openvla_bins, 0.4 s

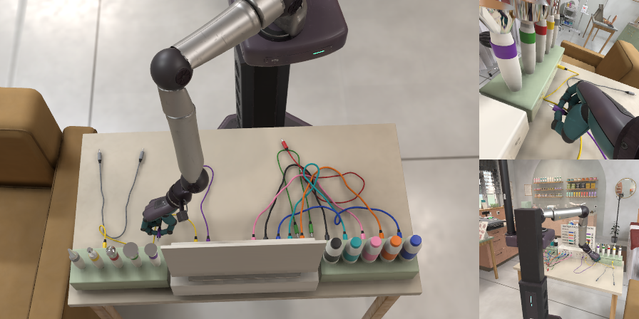R -232 217 1839, 1 74 67, -100 0 1, 0, tips 19 35 106, 19 55 107, 7 45 63, -11 43 56, -22 42 51. Base. Camera 2581, -1 -44 -90

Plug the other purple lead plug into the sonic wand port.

128 132 129 128 128 128 0 126 121 134 127 133 134 128 128 128 128 128 127 128 129 127 128 128 128
